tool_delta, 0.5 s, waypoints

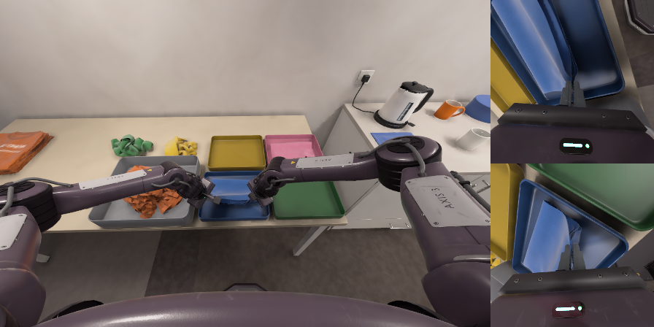R 43 689 381, -15 94 31, 53 34 -77, 4. L -156 689 377, 14 94 32, -50 34 -79, 3. Base. Head 0 50. Camera 758, 0 77 64, 100 0 0

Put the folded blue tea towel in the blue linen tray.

R493518510489477503497 L507515508484517499497 B500500500
